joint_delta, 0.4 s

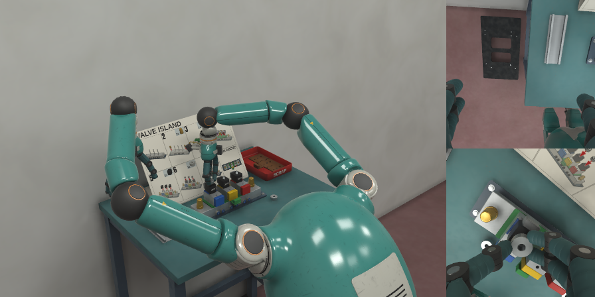R joints 151 38 -96 73 123 -90 114, 530 22 128, 0 1 -100, 64 -77 -1, 16, tips 0 -18 145, 12 15 146, -12 15 146. L joints 169 86 -104 84 -61 115 -57, 470 346 262, 0 0 -100, 0 -100 0, 126, tips 0 75 145, 12 -74 147, -12 -74 147. Torso joints 322. Base. Camera -750 920 1007, 72 -54 -44, -61 -79 -3

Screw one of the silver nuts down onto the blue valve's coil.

R532496445501540528826486t500515494i500489496m500488495 B500500500
